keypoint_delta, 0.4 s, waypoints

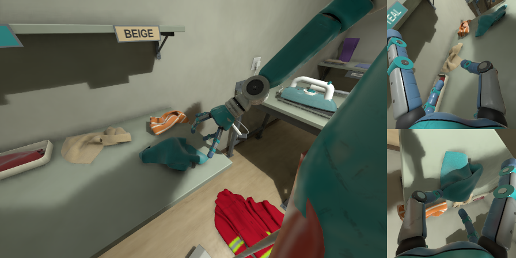R 23 289 339, -72 70 -6, -68 -71 -18, 45, tips 0 -29 123, 96 0 108, 0 29 123, -96 0 108. L -399 164 49, 26 31 91, 96 0 -27, 50, tips 0 32 123, 96 0 108, 0 -31 124, -96 0 109. Base. Head -45 38. Camera 1134, 0 62 79, 100 0 0

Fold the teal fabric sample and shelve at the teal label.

R519523406470474539488467564t500501500i501500500m500500500r499500500 L500500500505500499496500501t500500500i500500500m500501500r500500500 B500500500
